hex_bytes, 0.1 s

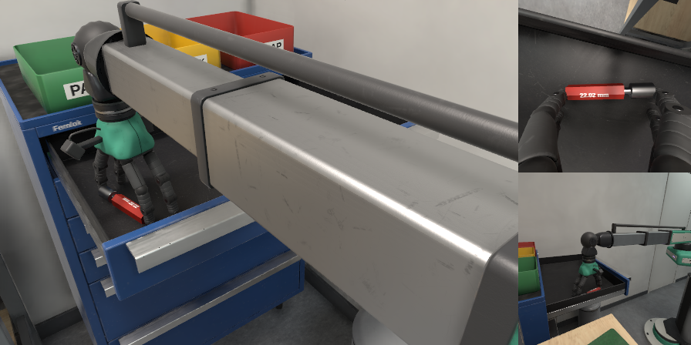R -217 394 582, 1 100 0, -76 1 65, 115, tips 19 -58 152, 18 73 146, -18 74 147, -18 -74 147. Camera 1265, -1 52 86, 100 3 0

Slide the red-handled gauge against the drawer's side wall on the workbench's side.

88B7E48018058028C5350800800800800800800800800800800800800
